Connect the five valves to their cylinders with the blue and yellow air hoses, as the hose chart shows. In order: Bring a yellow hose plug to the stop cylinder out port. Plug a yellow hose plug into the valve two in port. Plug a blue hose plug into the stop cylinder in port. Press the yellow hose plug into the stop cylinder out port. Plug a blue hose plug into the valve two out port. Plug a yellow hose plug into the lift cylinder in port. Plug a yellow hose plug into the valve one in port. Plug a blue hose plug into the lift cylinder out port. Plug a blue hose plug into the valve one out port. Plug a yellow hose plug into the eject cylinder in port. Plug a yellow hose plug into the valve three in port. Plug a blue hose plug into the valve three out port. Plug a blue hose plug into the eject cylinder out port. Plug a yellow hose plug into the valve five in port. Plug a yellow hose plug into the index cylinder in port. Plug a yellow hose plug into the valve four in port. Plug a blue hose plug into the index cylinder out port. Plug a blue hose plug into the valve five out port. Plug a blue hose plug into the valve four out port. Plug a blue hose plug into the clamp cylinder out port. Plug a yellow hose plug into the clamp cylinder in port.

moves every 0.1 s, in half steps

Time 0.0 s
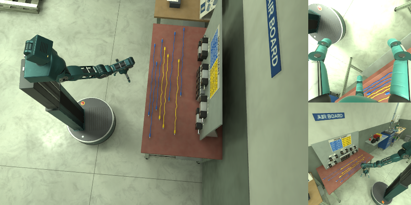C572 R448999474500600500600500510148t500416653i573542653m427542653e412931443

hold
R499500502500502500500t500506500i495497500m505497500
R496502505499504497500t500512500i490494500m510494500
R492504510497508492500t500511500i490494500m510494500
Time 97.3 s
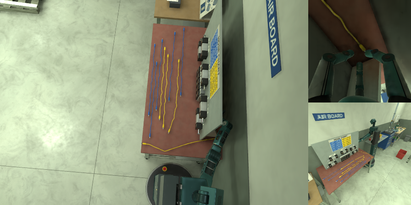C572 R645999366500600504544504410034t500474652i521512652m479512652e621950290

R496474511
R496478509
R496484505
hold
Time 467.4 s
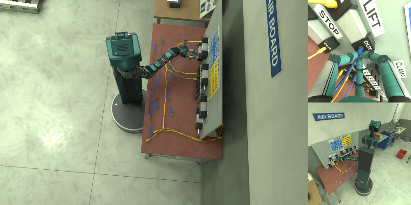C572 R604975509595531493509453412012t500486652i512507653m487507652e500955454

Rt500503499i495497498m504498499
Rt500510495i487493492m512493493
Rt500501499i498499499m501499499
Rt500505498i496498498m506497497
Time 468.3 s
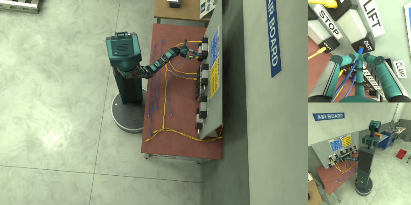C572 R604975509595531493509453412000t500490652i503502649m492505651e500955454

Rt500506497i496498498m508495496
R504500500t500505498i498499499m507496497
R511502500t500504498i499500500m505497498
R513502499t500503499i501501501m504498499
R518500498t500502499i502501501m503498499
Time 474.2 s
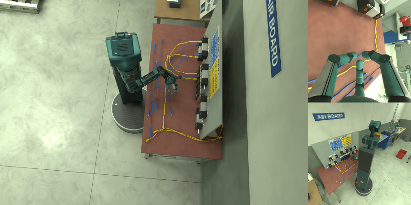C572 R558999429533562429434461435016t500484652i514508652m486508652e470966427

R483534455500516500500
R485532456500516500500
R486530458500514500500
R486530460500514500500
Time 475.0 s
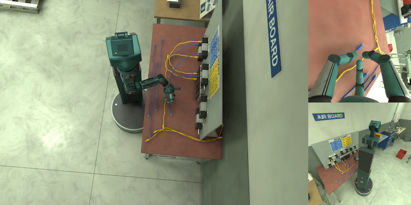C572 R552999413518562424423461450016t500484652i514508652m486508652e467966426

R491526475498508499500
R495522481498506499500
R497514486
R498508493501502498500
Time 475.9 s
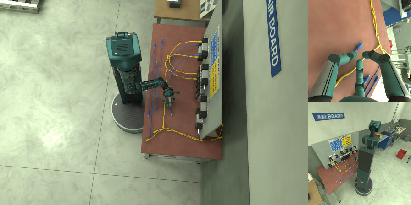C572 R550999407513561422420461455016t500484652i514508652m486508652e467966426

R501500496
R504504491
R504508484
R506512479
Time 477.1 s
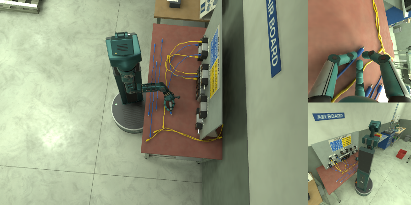C572 R552999399513561422420461455015t500484652i514508652m486508652e468966426

hold
hold
R500500500
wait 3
R500502500
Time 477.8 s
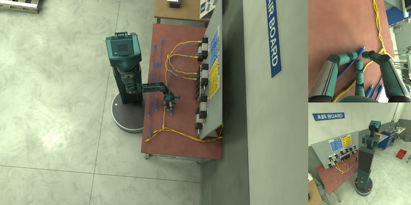C572 R552999399513561422420461455015t500484652i514508652m486508652e469966426

hold
R500502500
hold
hold
R502500501
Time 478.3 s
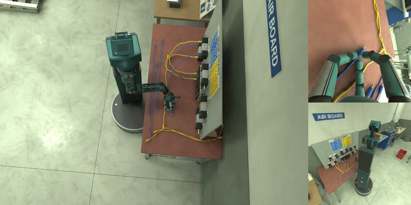C572 R552999399513561422420461455015t500484652i514508652m486508652e469966426

R504500501t500502500i498499500m502499500
Rt500504500i496498500m504498500
R502502501t500504500
Rt500504500i496498500m504498500
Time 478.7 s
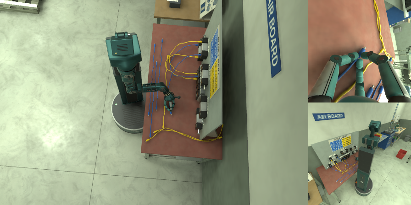C572 R553999399513561422420461455009t500487652i511506652m489507652e469966426

Rt500504500i496498500m504498500
Rt500504500i496498500m504497500
Rt500505500i496498500m505497500
Rt500506499i496498500m506496499
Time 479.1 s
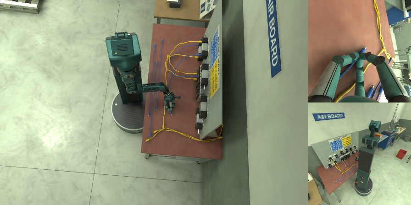C572 R553999399513561422420461455004t500489654i507504652m490506654e469966426

R501502498t500507499i496498500m507496499
Rt500503498i495497500m503498498
R498502499i495497499
R498502499t500508496i494497496m509495495
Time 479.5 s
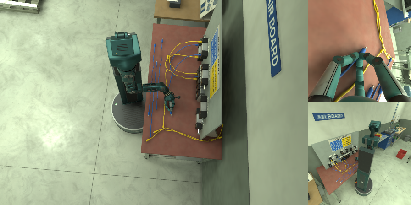C572 R553999399514561422420461455002t500489654i505503654m491505655e470966426

R498504499502500501500t500512495i491495494m513492493
hold
hold
hold
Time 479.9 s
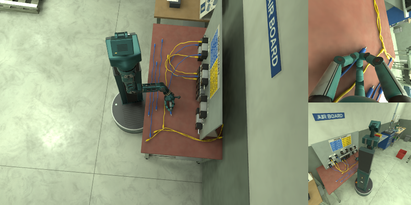C572 R553999399514561422420461455000t500491654i505503653m491505654e469966426

hold
R500498500
R500494500
R500490500
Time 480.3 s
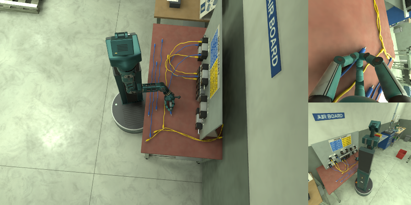C572 R553999399513562422420461455000t500491654i505503653m491505654e469966426

R500488500
hold
R498496499
hold
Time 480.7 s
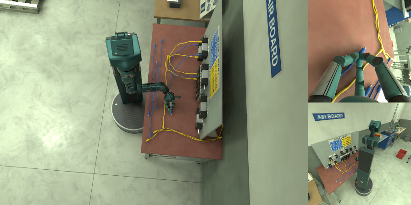C572 R553999399513562422420461455000t500491654i505503653m491505654e469966426

R500500500
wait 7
R499498502
R499492504
R499482508500496500500
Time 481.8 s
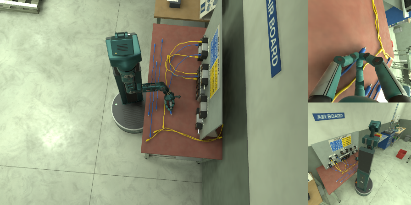C572 R553999399513562422420461455000t500491654i505503653m491505654e468966426

R499468519498492499500
R497454529498490499500
R498446538498486499500
R501444546498484499500
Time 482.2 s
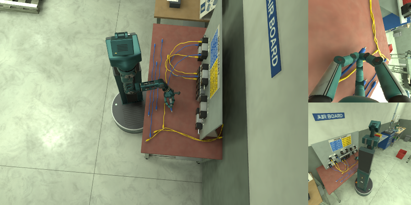C572 R553999405520561423423461449000t500491654i505503653m491505654e464966425

R504448551498482499500
R507454554498480499500
R508460557499476497500
R511460560501472496500
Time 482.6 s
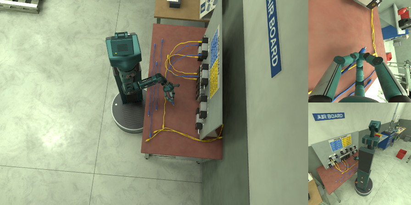C572 R554999417532560427431461438000t500491654i505503653m491505654e462966424

R514460563502470494500
R517460567503468493500
R518462569503466493500
R518468569505466493500
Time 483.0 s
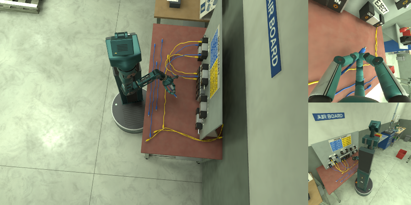C572 R558999431551559437446465423000t500491654i505503653m491505654e461966423

R522474569505466493500
R527480569507466494500
R528486567507466494500
R528490567507468494500
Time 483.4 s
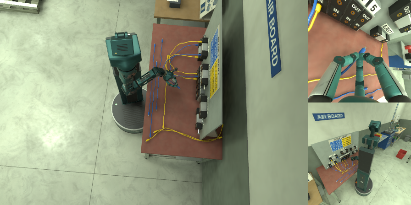C572 R563995446567558454465471411000t500491654i505503653m491505654e463966423

R529496569509468495500
R530500572510466495500
R533502575510464495500
R535500574513464494500
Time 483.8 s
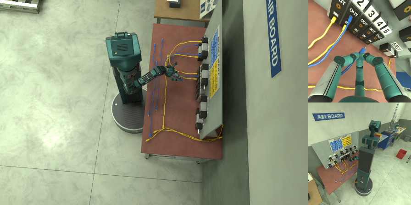C572 R570995462578558476487477404000t500491654i505503653m491505654e467966425

R537502570513464494500
R539506565512466496500
R540506557512472498500
R540506550510476497500
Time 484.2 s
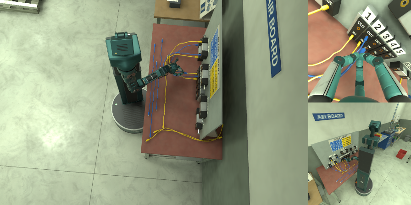C572 R577995476582557497507485401000t500491654i505503653m492505654e474966429

R543510538507482498500
R545514528507486498500
R548520521506490500500
R547528516504492500500
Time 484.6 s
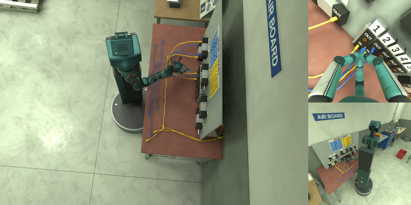C572 R586998484583555510519490402000t500491654i505503653m492505654e483965433

R541530510
R533528502502498501500
R524522499
R517516496
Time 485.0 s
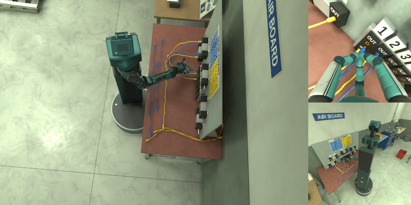C572 R595999486582555514522492403000t500491654i505503653m492505654e491963436

R508512497
R504506500
hold
R499500502
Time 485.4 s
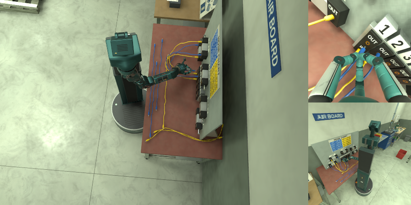C572 R597999485582555514522492403000t500491654i505503653m492505654e492962436

hold
hold
hold
hold
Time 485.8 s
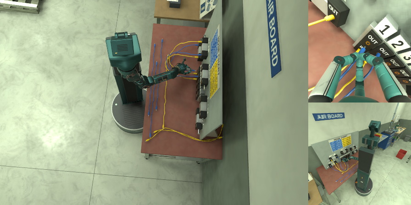C572 R597999485582555514522492403000t500491654i505503653m492505654e492962436

hold
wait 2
R506500500500502500500
R514500501500504500500
R518498503500504500500
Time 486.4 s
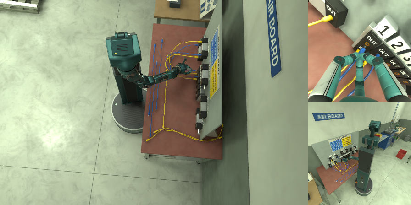C572 R598999486582555512520492402000t500491654i505503653m492505654e493962437

R516500502500504500500
R513498499
R507500498
R507498498
